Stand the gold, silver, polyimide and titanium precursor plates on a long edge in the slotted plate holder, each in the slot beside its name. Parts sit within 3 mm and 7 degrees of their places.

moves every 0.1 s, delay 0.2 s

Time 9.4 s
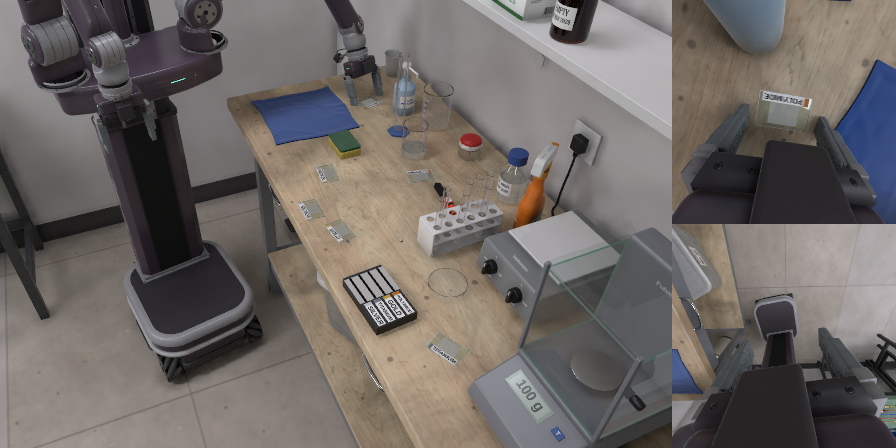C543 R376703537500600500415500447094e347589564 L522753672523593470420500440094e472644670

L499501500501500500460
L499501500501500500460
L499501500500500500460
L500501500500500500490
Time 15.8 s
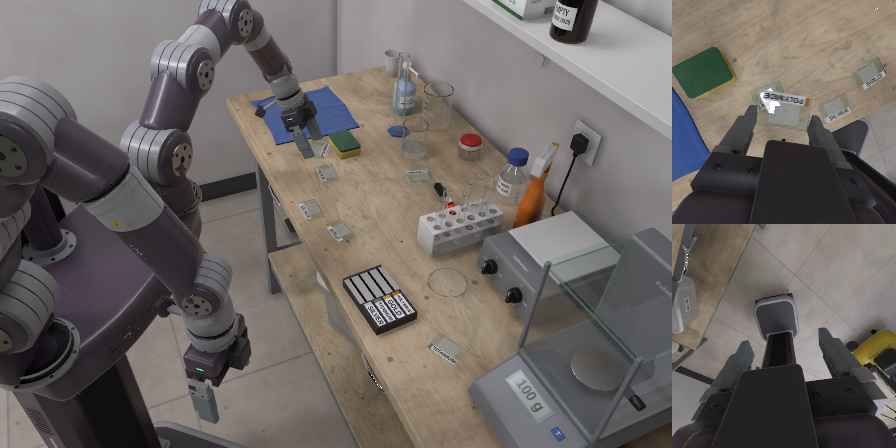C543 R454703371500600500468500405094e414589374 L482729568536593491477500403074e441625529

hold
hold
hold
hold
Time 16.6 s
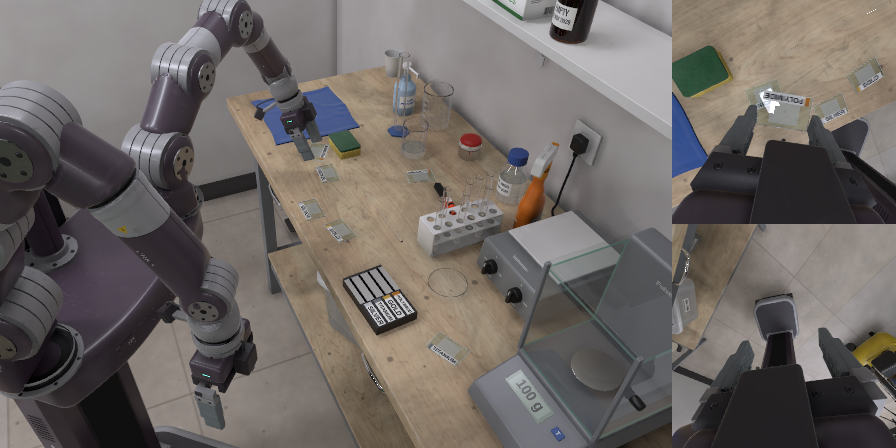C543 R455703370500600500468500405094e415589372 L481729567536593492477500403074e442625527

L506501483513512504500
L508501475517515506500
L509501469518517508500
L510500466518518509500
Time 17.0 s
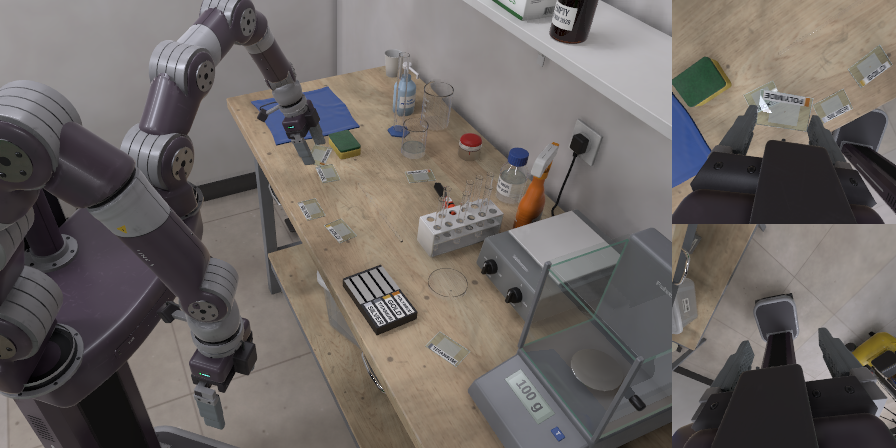C543 R455703370500600500468500405094e415589372 L483730562532595501463514408074e446620521

L511500466517517508500
L510500472514514507500
L508501478510511505500
L507501481508510504500
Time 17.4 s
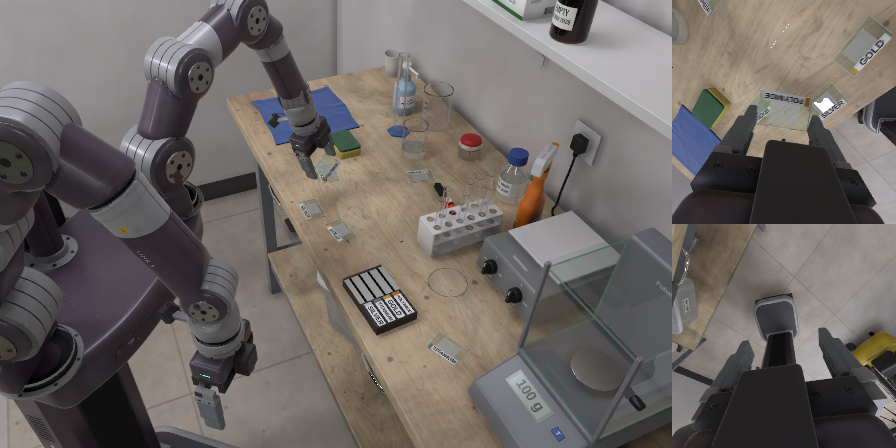C543 R455703370500600500468500405094e415589372 L488730548523595520440530426074e454614510

L506500481509510505500
L508499474511513506500
L511500466514517507500
L514499462516520507500
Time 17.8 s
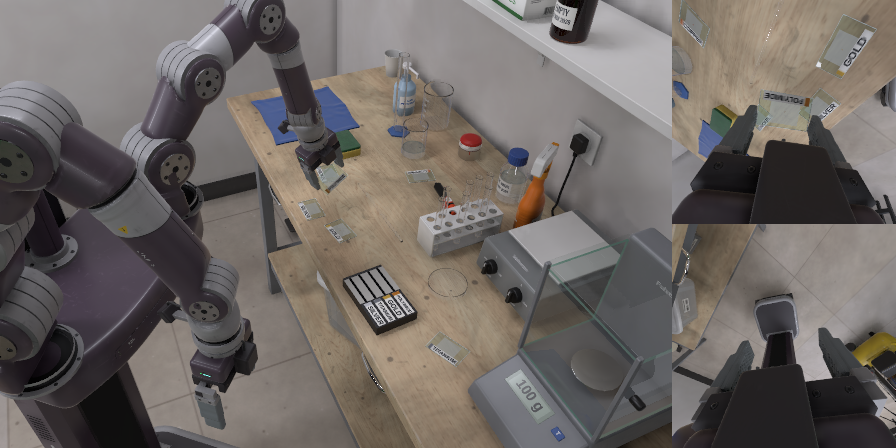C543 R455703370500600500468500405094e415589372 L491731540520593530427534441074e462612504

L514500461516521507500
L514500460515522506500
L515500459515523505500
L516501456515524504500
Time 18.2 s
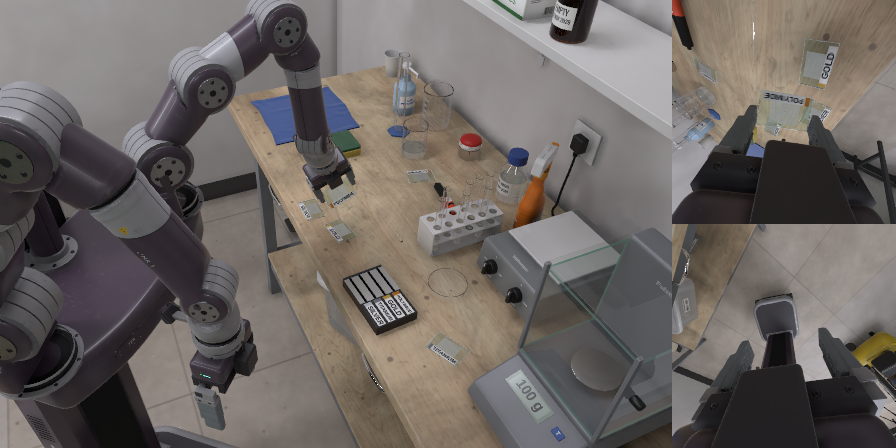C543 R455703370500600500468500405094e415589372 L497731524521587544410535474074e473613490

L517502454516525502500
L518501453516526499500
L518501452516527497500
L519502452517528495500
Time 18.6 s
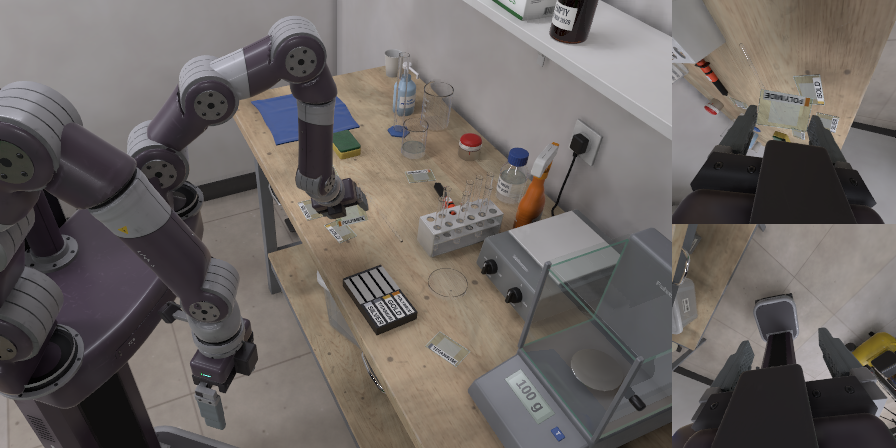C543 R455703370500600500468500405094e415589372 L505732506535577554407532515074e481619471

L520503452518529494500
Re500501500 L521504454519528493500e512538456
L521505457519527492500
L518506465518524493500
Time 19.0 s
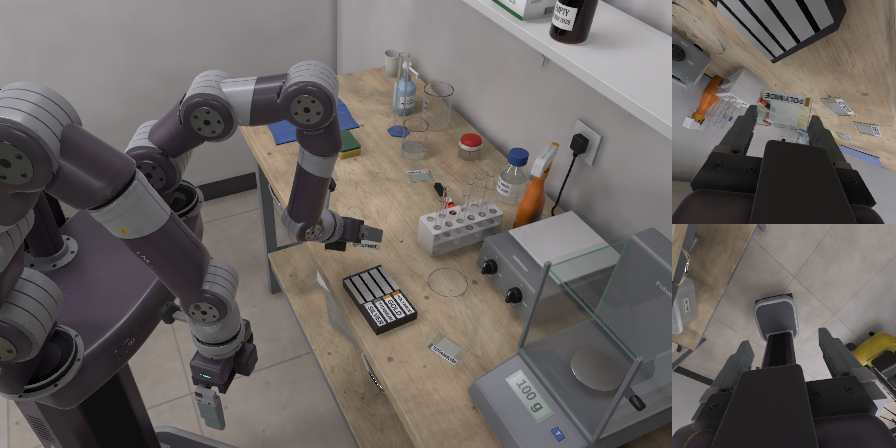C543 R455703370500600500468500405094e415589372 L513733485562559552424528559074e486632451

L514507474516520495500
L509507484513515497500
L506506492509510498500
L503504498505506499500
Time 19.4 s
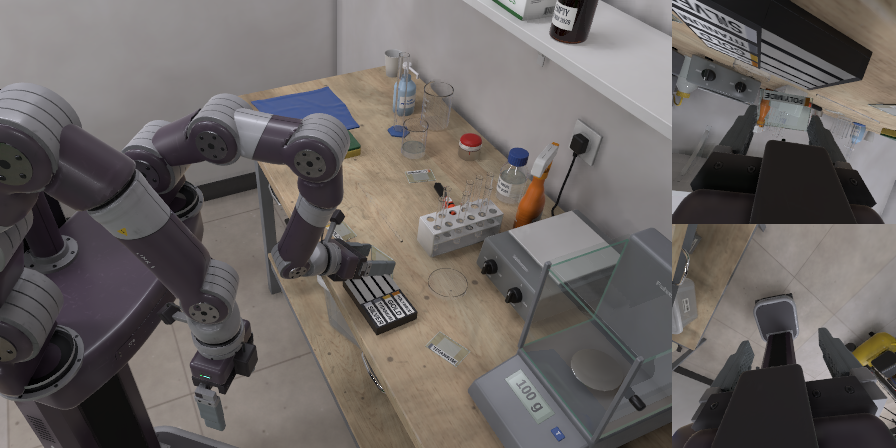C543 R455703370500600500468500405094e415589372 L520736471581542541449514585074e488646443

L500503500502502499500
hold
L499500500
L499499501500500500500
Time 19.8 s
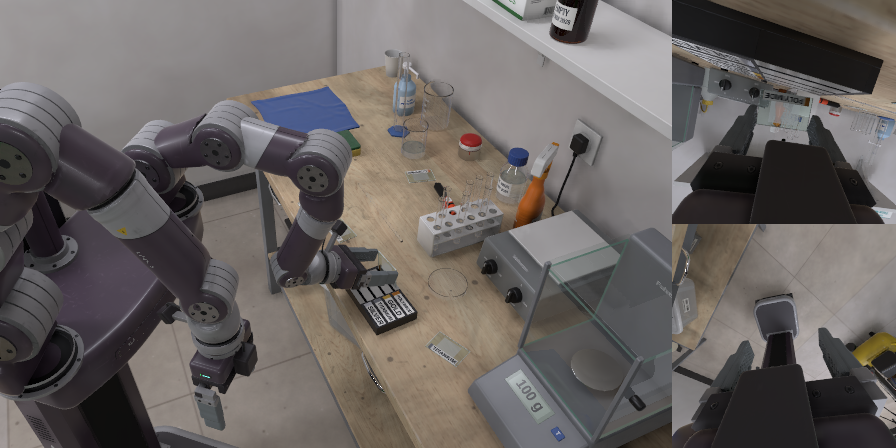C543 R455703370500600500468500405094e415589372 L522738470584538538456509589074e488649443

L499499501
hold
hold
hold
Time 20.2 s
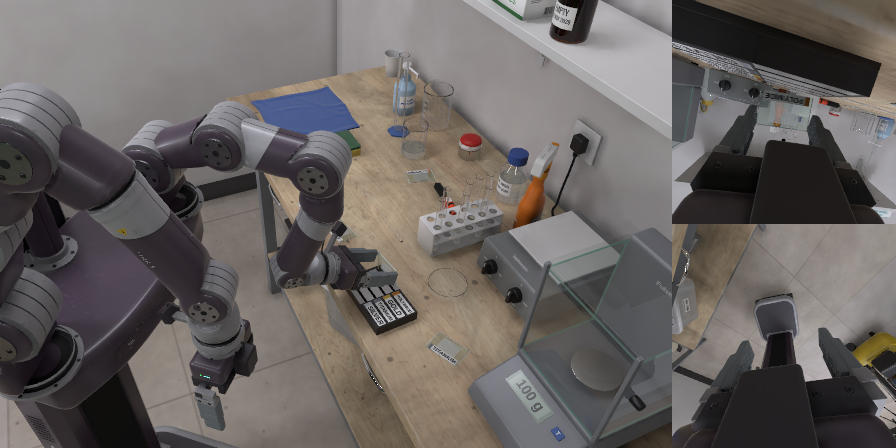C543 R455703370500600500468500405094e415589372 L522738470584538538456509589074e488649443

hold
hold
hold
L499499501
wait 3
L498501501
L497504502501501499500
L497505502
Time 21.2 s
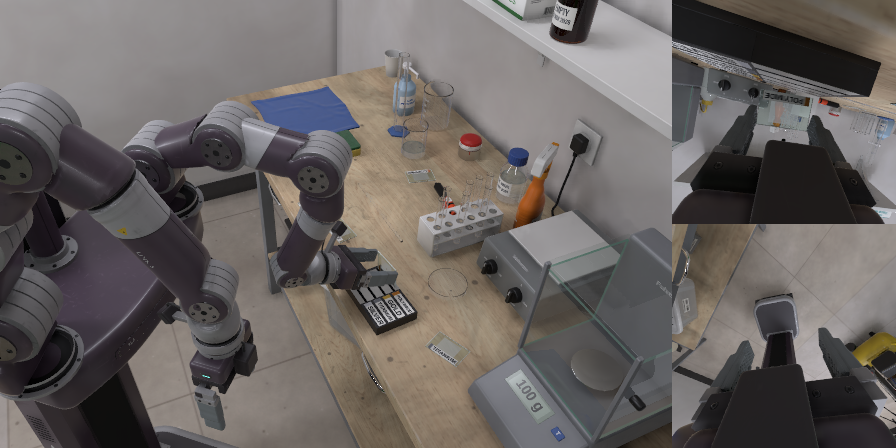C543 R455703370500600500468500405094e415589372 L522738470584538538456509589074e488650443

L498504501
L498502501
L497501502500500501500
L498501501502500502500
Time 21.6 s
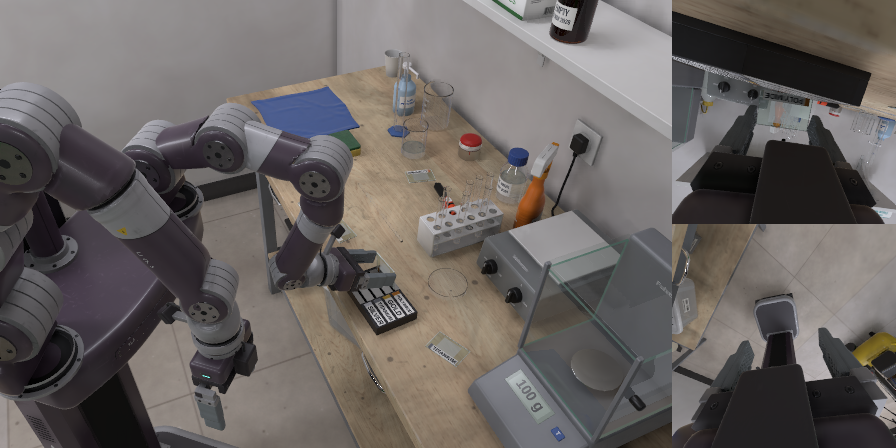C543 R455703370500600500468500405094e415589372 L521740471585537538456508590074e489653444

L498503500505500503500
L498506500506499503500
L498508500505499502500
L498508500
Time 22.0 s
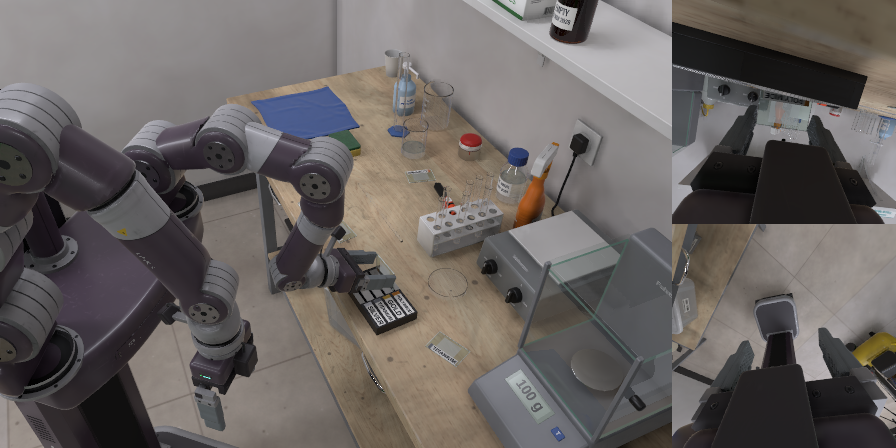C543 R455703370500600500468500405094e415589372 L521741471584537539457504590074e489654443

L498506500501500501500
L498504501
hold
hold
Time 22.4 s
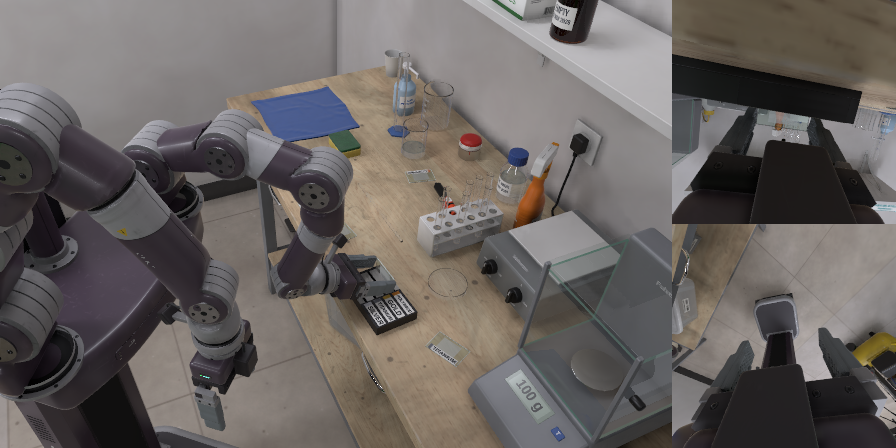C543 R455703370500600500468500405094e415589372 L521744471584537540456500590074e489657442

hold
L498501501500500501520
hold
hold
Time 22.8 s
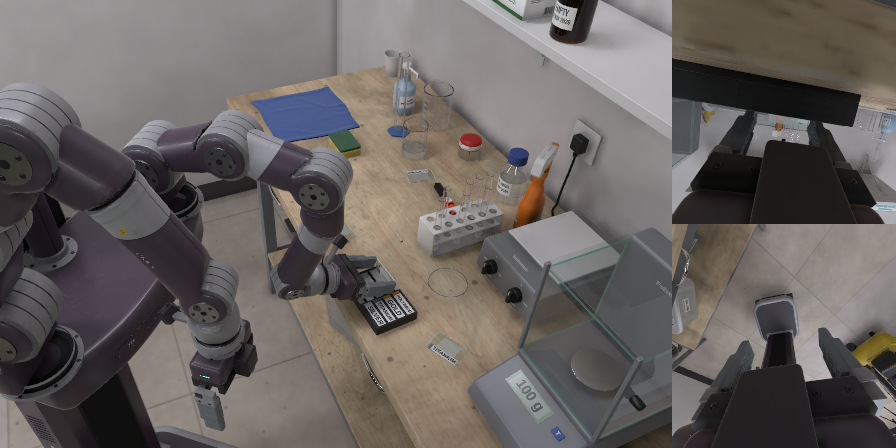C543 R455703370500600500468500405094e415589372 L521745471584537540457500590082e489657442

hold
hold
hold
L495493500
L492488500499499499500
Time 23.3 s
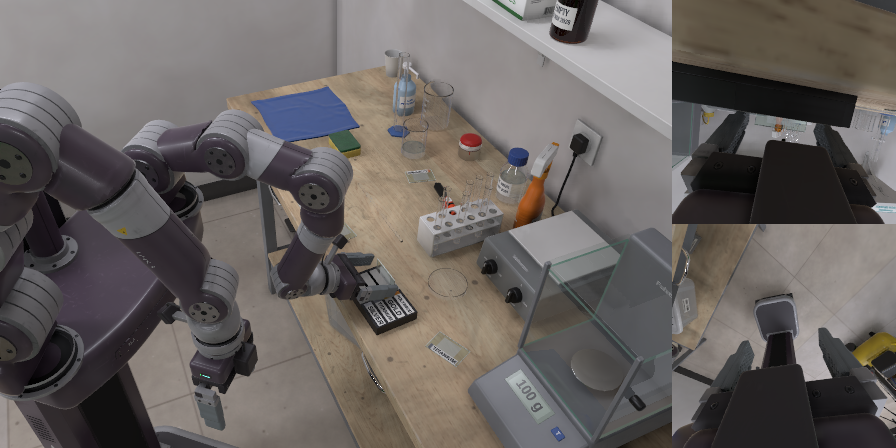C543 R455703370500600500468500405094e415589372 L521745471583537540457500590094e489657442

L489485503496498498500
L487484507491496496500
L487485510484492493500
L488488512479488490500
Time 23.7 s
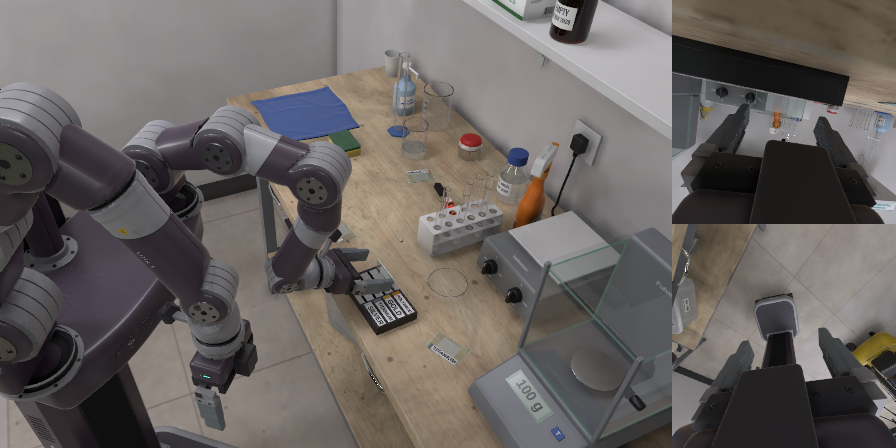C543 R455703370500600500468500405094e415589372 L517739472583538540454507589094e488652442

L489490514476485487500
L488491515475484486500
L488492516474483486500
L489493517474483487500
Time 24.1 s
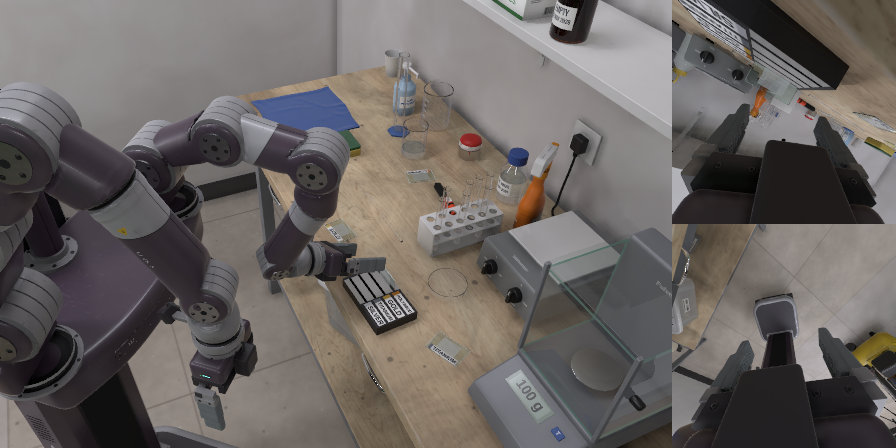C543 R455703370500600500468500405094e415589372 L512735478582538544443543569094e488649446

L490494518474483487500
L490495518475483488500
L491495517474482488500
L490496517474482489500
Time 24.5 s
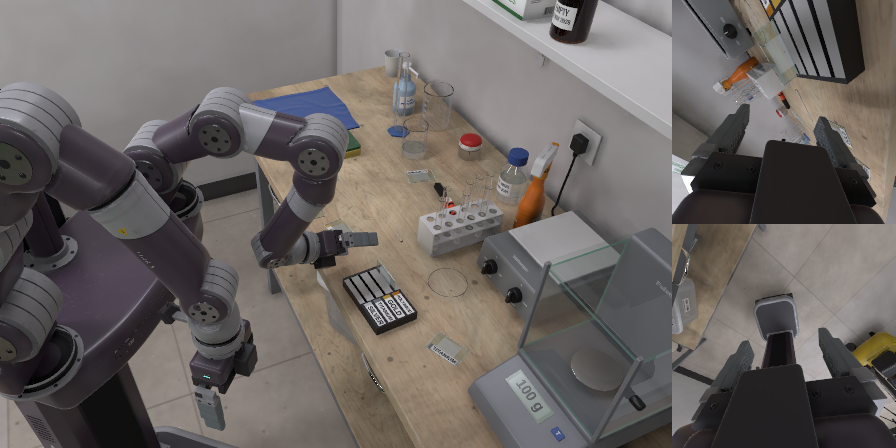C543 R455703370500600500468500405094e415589372 L508733485577541548441574531094e487645453

L491497517474482490500
L492497516473482491500
L493497516473482492500
L493498515473482493500
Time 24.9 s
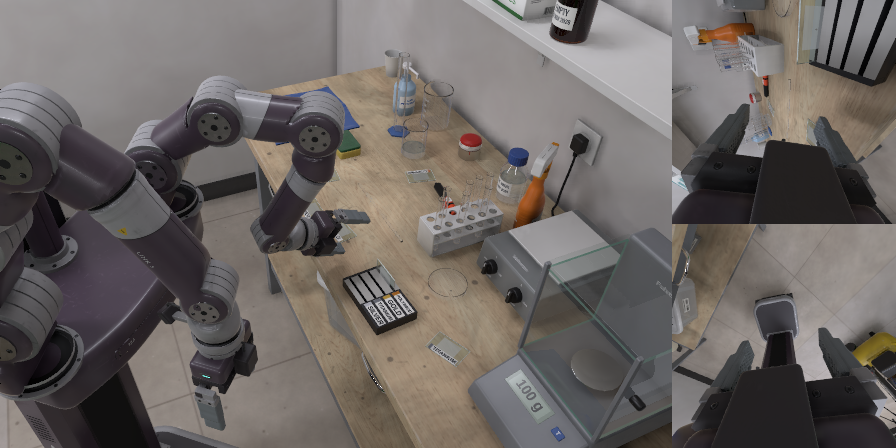C543 R455703370500600500468500405094e415589372 L505732492571549550451586484094e486638462

L493499516473481493500
L493501516474481494500
L493502516474481495500
L493502516474480495500
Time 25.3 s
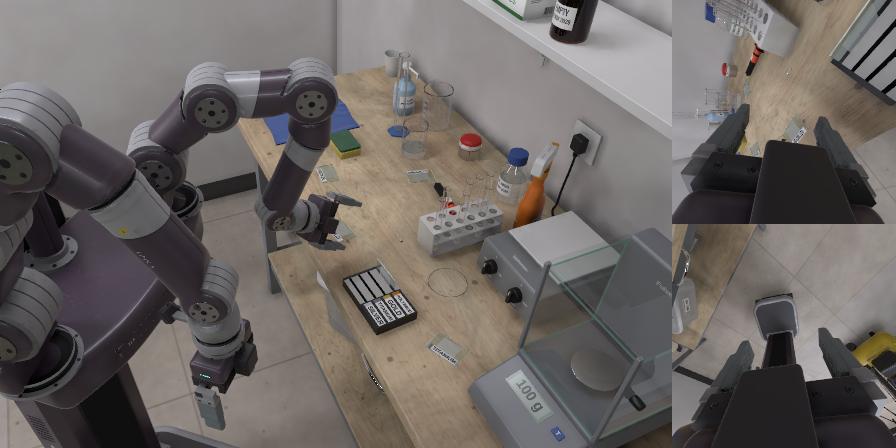C543 R455703370500600500468500405094e415589372 L502732499563562547470575441094e482629474

L493502517474479495500
L492504517475479496500
L492505517475478497500
L493506516476477497500
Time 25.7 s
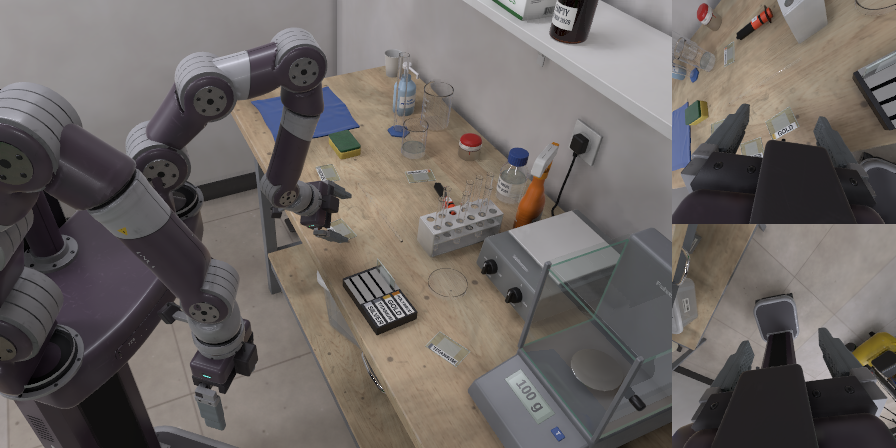C543 R455703370500600500468500405094e415589372 L500734506555574539498548412094e476622487

L493508515477476497500
L492511514478476497500
L492513513481478498500
L493513511485481498500
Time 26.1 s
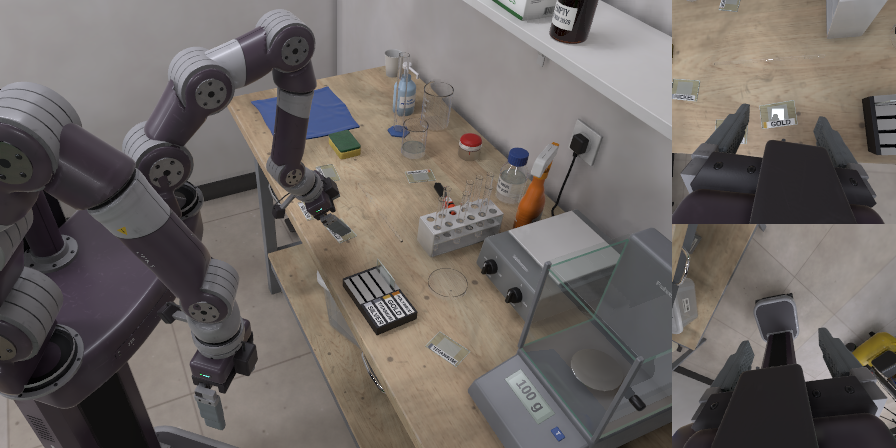C543 R455703370500600500468500405094e415589372 L497738513547584529532515406094e471620497

L495513507491488498500
L497511504496494499500
L498508501
L499504499
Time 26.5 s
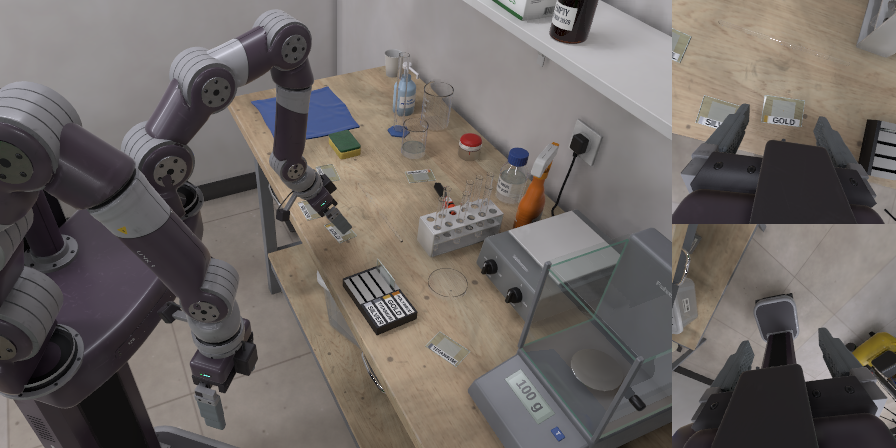C543 R455703370500600500468500405094e415589372 L496744517543587525550500413094e471624502

hold
hold
hold
hold
hold
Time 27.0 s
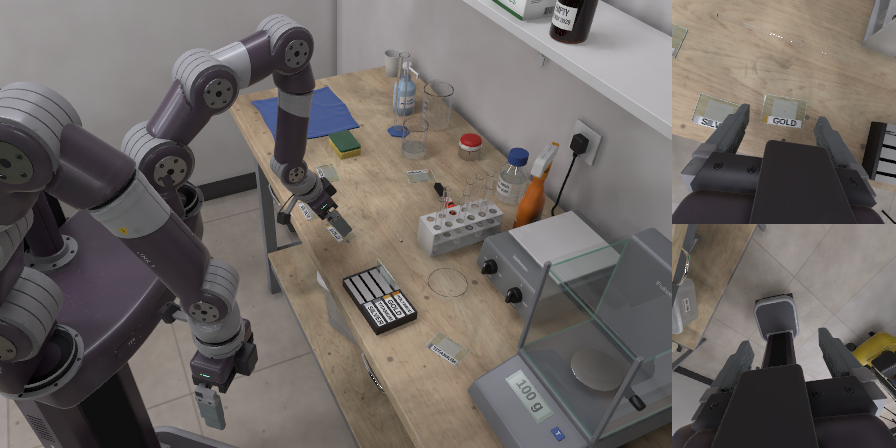C543 R455703370500600500468500405094e415589372 L496745517543587525550500413094e471626503

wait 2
L500504498
L501510498500499500500
L500514498
L500514499
L499511499
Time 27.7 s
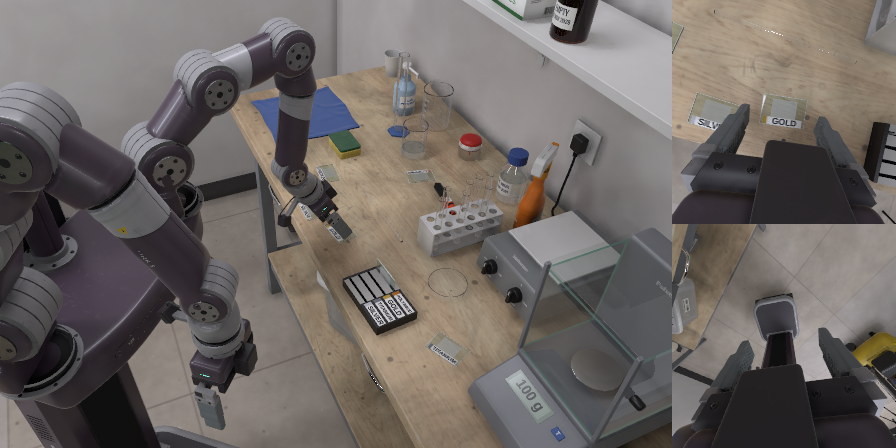C543 R455703370500600500468500405094e415589372 L496748516543587525550500414094e473630503

Re499500500 L499507499e506510503
L499504499
L499502499
hold
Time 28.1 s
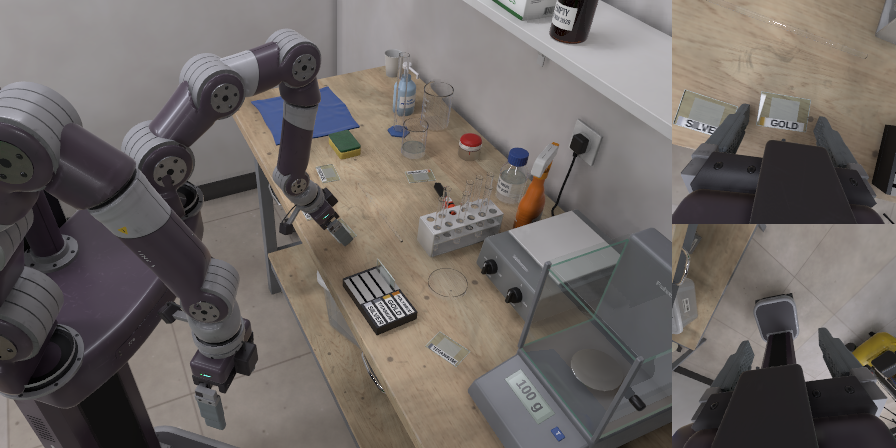C543 R455703370500600500468500405094e415589372 L496753516543587525551500414094e475634504

hold
L499500499500500500460
L499500499500500500460
L499500499500500500460
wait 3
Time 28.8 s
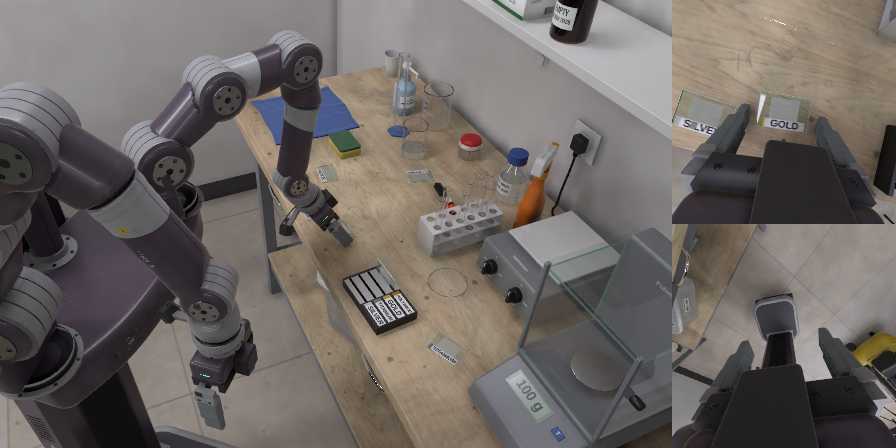C543 R455703370500600500468500405094e415589372 L496753516543587525551500414094e475634504

L499501500500500500460
L499500500500500500490
L499500500500500500490
L500500500500500500490
hold
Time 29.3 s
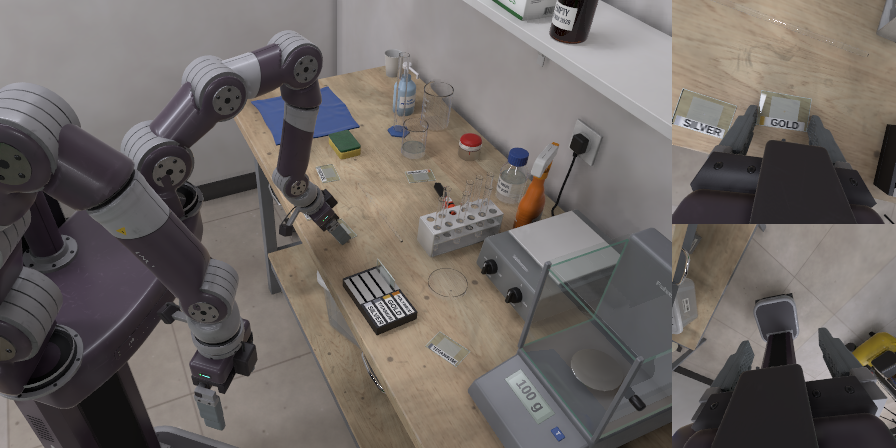C543 R455703370500600500468500405094e415589372 L496753516543587525551500414074e475634504

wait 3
L499497500
L499492500
L499484499
L498478499
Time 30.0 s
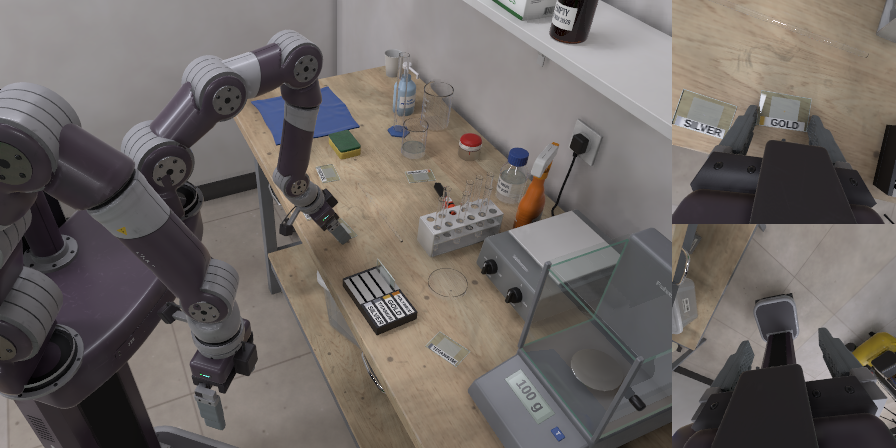C543 R455703370500600500468500405094e415589372 L496752516543587525551500414074e475633504

L498477499
L499479500
L500484500
L500490500
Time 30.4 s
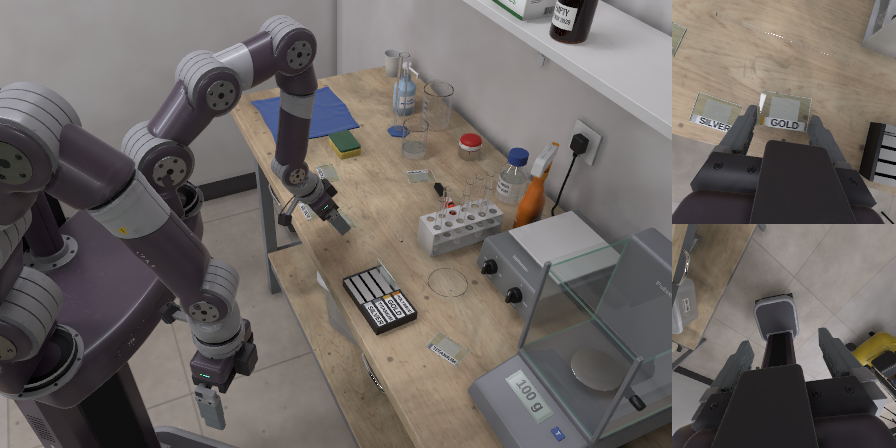C543 R455703370500600500468500405094e415589372 L496743516543587525551500414074e472624502

hold
hold
L499498499
hold
L499497499
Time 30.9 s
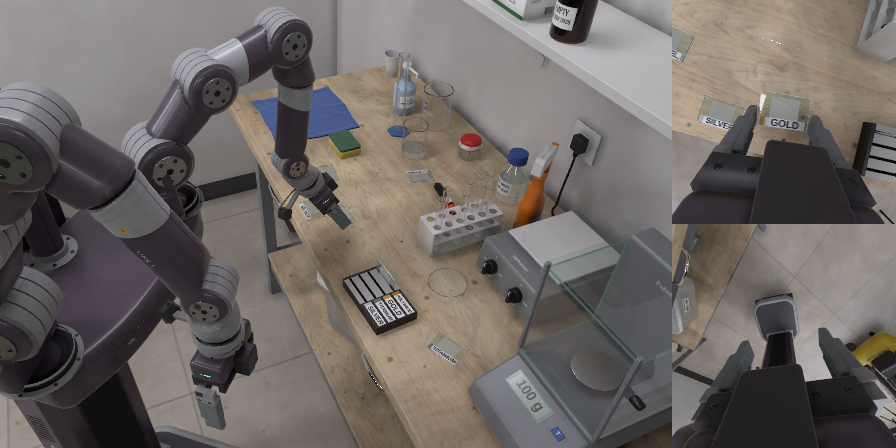C543 R455703370500600500468500405094e415589372 L496741516543587525551500414074e471621501

L499493499
L500487497501501500500
L502484492505506502500
L503483488510511505500
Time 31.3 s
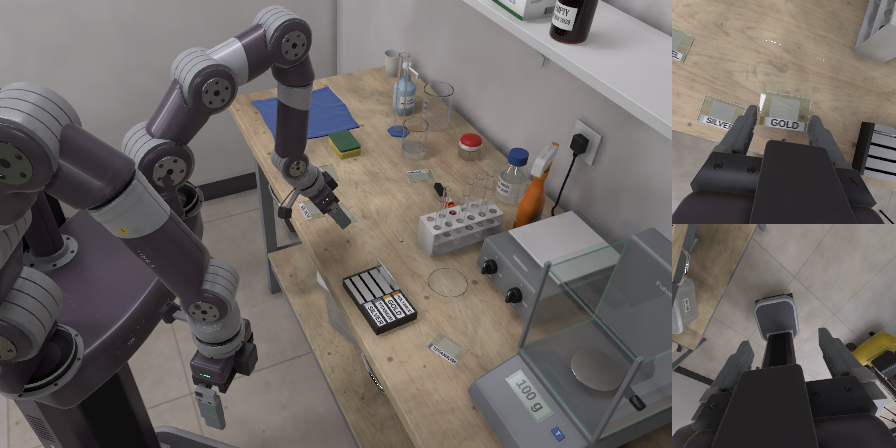C543 R455703370500600500468500405094e415589372 L496739516543587525550500414074e470619500

L505484484515516507500
L507486481518520509500
L508488479520523510500
L508490478521524510500
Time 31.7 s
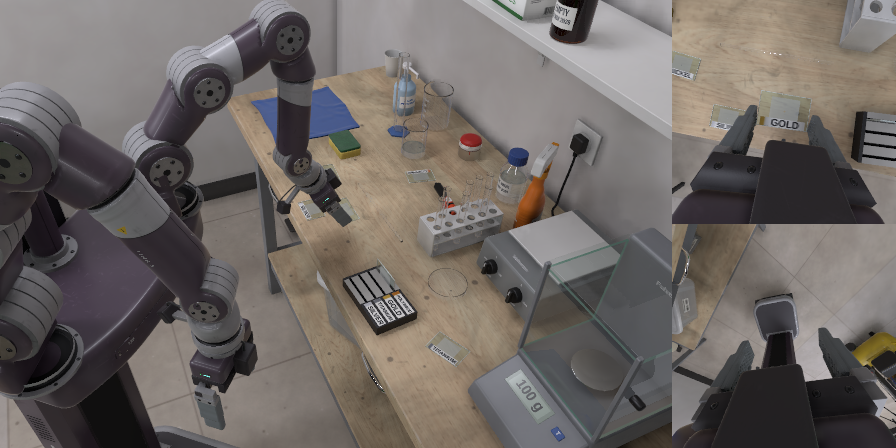C543 R455703370500600500468500405094e415589372 L498732511542585532533519407074e472614489

L508492477522524510500
L507494477522524510500
L507494478522524510500
L507495479522524510500
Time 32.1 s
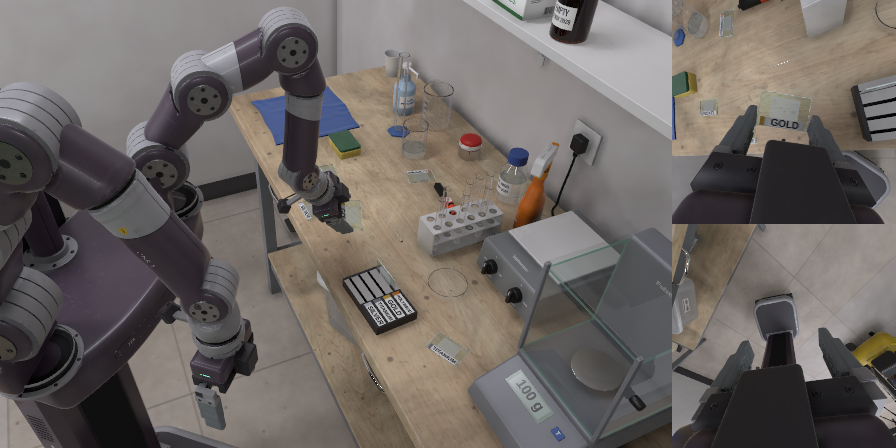C543 R455703370500600500468500405094e415589372 L502729501542580543495549413074e477614474

L507496479521524510500
L507498478521524510500
L507499478522524510500
L506500479522524510500
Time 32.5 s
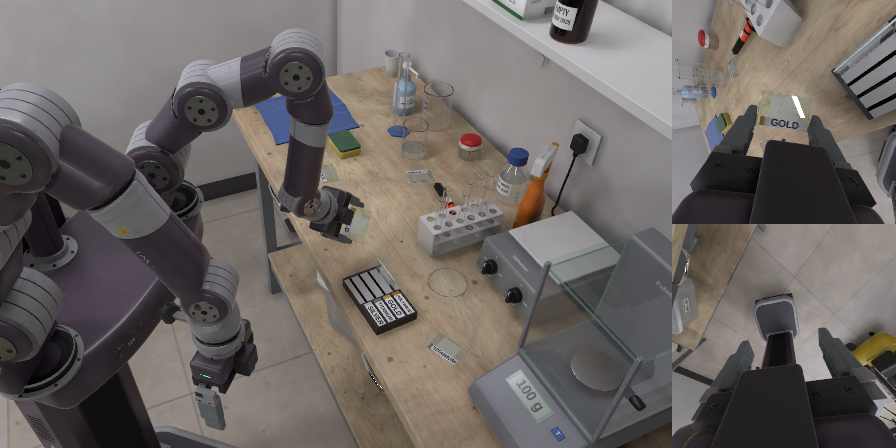C543 R455703370500600500468500405094e415589372 L506727492548571551460570441074e480618460

L505500480521524510500
L505501481521524510500
L505502482521524510500
L505503483521524510500
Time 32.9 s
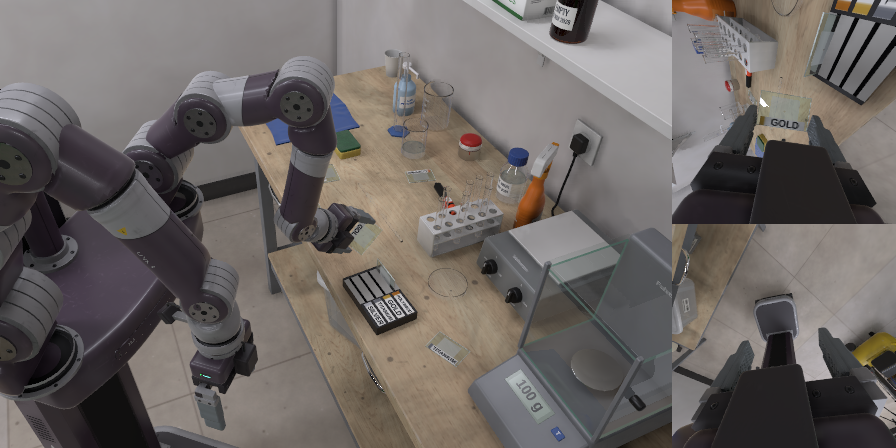C543 R455703370500600500468500405094e415589372 L509727483556562554435574484074e482624449

L505503484521524510500
L505504484521524510500
L505505485522524510500
L505506486521524510500
